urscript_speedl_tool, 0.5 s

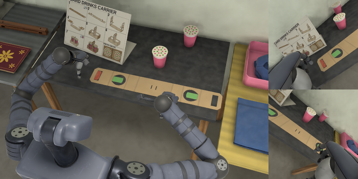R 91 1158 734, 0 100 0, 33 0 94, 59, tips 15 -4 124, 16 97 125, 6 43 74, -10 40 66, -21 39 60. L -296 1079 924, 0 100 0, -33 0 -94, 56, tips 15 4 125, 15 -91 124, 6 -44 74, -10 -40 66, -21 -39 60. Base. Camera 2104, -4 81 59, 100 4 0

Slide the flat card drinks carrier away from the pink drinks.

speedl(in_tool([-0.072, 0.166, 0.085, 0.00, 0.00, -0.03]), a=5) # right
rq_move(171) # right
set_thumb([0.000, 0.029, -0.032]) # right
set_index([0.001, -0.027, -0.031]) # right
set_middle([0.000, 0.000, 0.000]) # right
set_ring([0.000, 0.000, 0.000]) # right
set_little([0.000, 0.000, 0.000]) # right
speedl(in_tool([0.085, -0.110, 0.152, 0.00, 0.00, -0.02]), a=5) # left
rq_move(176) # left
set_thumb([0.001, -0.033, -0.026]) # left
set_index([0.001, 0.022, -0.026]) # left
set_middle([0.000, 0.000, 0.000]) # left
set_ring([0.000, 0.000, 0.000]) # left
set_little([0.000, 0.000, 0.000]) # left
set_base([0.000, 0.000, 0.000])
